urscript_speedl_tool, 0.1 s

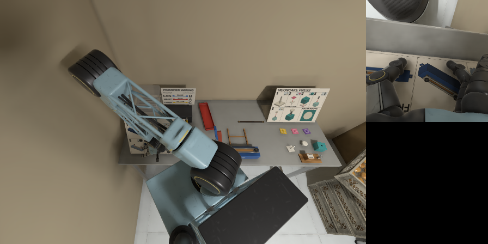R -172 1045 406, 0 99 11, -100 0 -6, 101, tips 0 -63 176, 30 124 157, 0 61 178, -30 123 159. Base. Head -32 57. Camera 1097, 0 84 54, 100 0 0

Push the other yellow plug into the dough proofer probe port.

speedl(in_tool([0.063, 0.000, -0.092, 0.00, 0.00, 0.00]), a=5)
rq_move(58)
set_thumb([0.000, -0.033, 0.010])
set_index([0.000, 0.000, 0.000])
set_middle([0.000, 0.026, 0.000])
set_ring([0.000, 0.012, -0.013])
set_base([0.000, 0.000, 0.00])
set_head([0.00, 0.00])
